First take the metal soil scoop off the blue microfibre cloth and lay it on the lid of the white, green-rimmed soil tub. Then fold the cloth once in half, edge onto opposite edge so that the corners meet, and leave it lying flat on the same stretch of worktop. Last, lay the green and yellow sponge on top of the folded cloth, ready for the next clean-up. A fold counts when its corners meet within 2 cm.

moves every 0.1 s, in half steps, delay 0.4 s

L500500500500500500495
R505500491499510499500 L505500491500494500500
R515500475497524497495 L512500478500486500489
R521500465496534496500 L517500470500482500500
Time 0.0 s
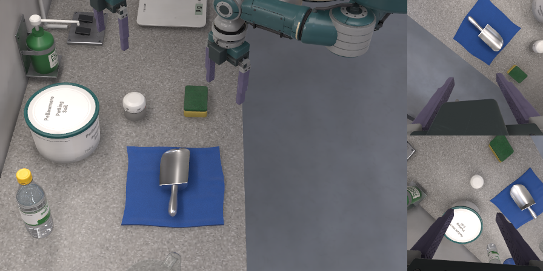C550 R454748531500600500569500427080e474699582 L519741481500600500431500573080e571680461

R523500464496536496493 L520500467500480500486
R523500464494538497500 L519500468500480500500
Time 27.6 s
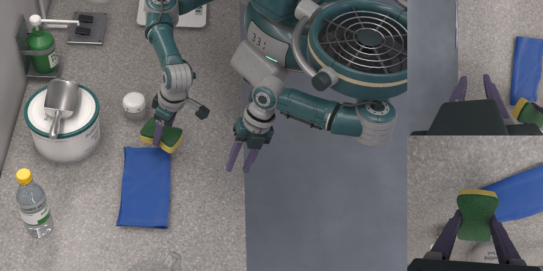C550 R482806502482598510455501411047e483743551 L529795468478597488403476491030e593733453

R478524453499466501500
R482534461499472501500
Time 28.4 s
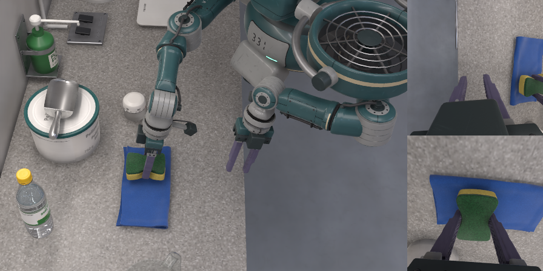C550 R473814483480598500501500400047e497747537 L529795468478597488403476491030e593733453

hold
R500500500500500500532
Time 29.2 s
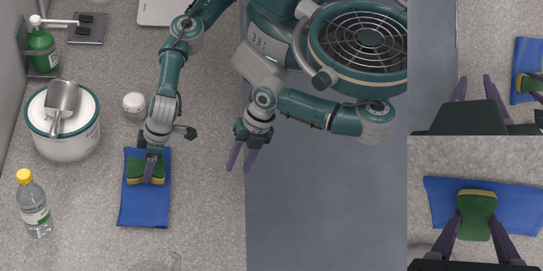C550 R473817483479598500501500400047e498749536 L529795468478597488403476491030e593733453

hold
R500496500
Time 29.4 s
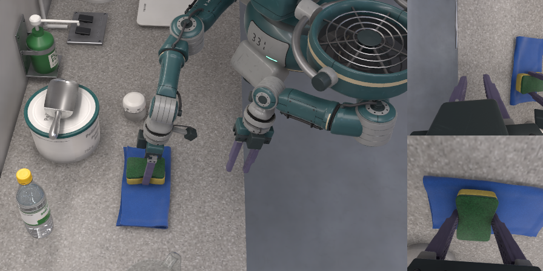C550 R473817483479598500501500400061e498749536 L529795468478597488403476491030e593733453

R500474500
R501448501
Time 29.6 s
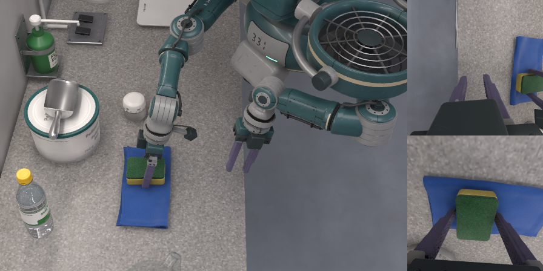C550 R473817483479598500501500400079e498749536 L529795468478597488403476491030e593733453

R506426514
R515420528
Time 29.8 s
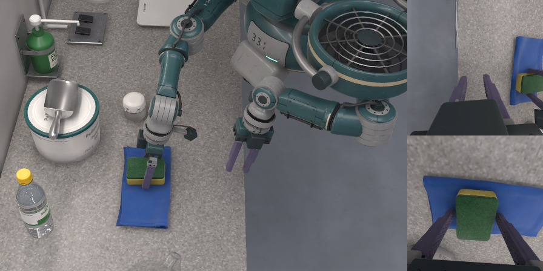C550 R473817483479598500501500400079e498749536 L529795468478597488403476491030e593733453

R524422547
R533428558
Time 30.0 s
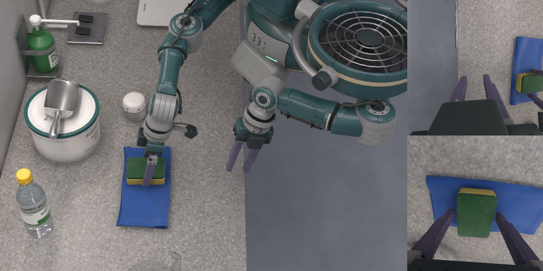C550 R473813483479598500501500400079e498748537 L529795468478597488403476491030e593733453

R532438560
R527448550
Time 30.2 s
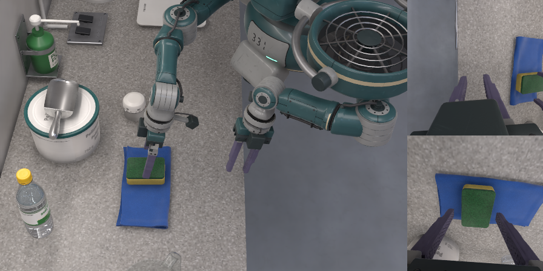C550 R474805485479598499501500400079e494744539 L529795468478597488403476491030e593733453

R517470529
R506490511
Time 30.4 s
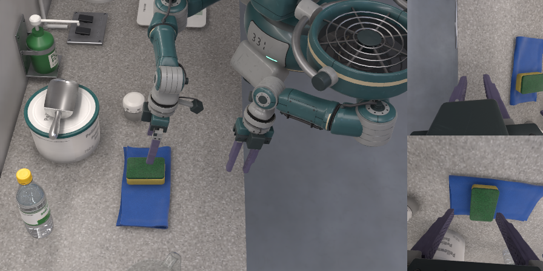C550 R477797490479598499501499400079e488739544 L529795468477597488403476491030e593734453

hold
hold
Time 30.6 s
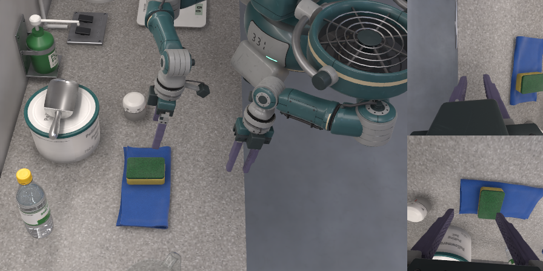C550 R480791496479598499501499400079e484735550 L529795469477597488403476491030e593734453

hold
hold
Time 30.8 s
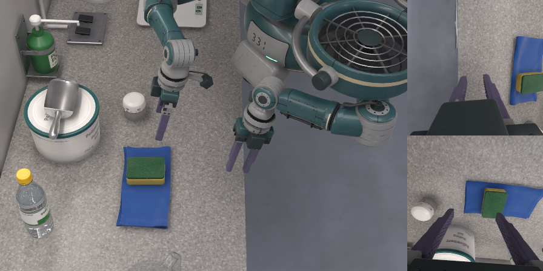C550 R482788498479598499501499400079e482733553 L529795469478597488403476491030e593734453

hold
hold
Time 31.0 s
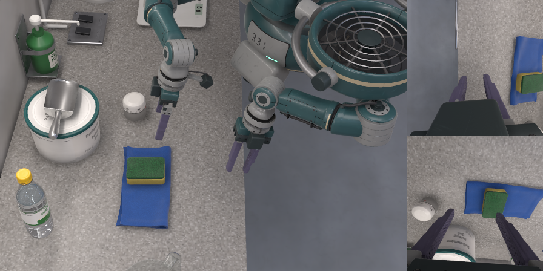C550 R482788498479598499501500400079e482733553 L529795468478597488403476491030e593734453

hold
hold
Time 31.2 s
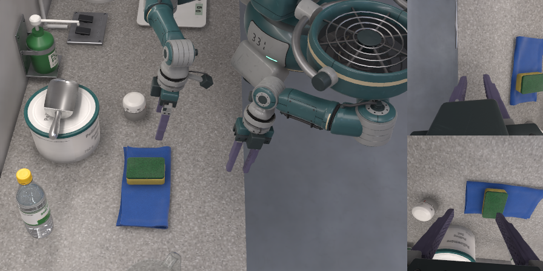C550 R482788498479598500501500400079e482733553 L529795468478597488403476491030e593733453

hold
hold
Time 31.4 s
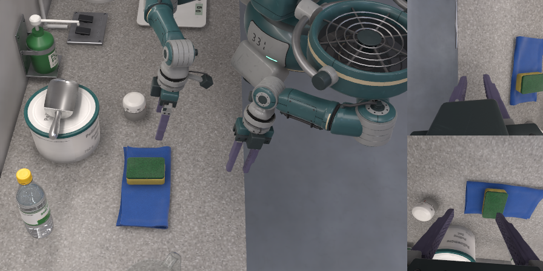C550 R482788498479598500501500400079e482733553 L529795468478597488403476491030e593733453

hold
hold
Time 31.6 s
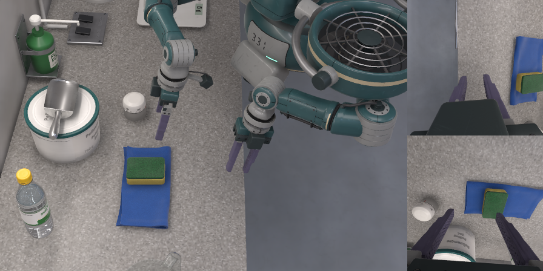C550 R482788498479598500501500400079e482733553 L529795468478597488403476491030e593733453

done
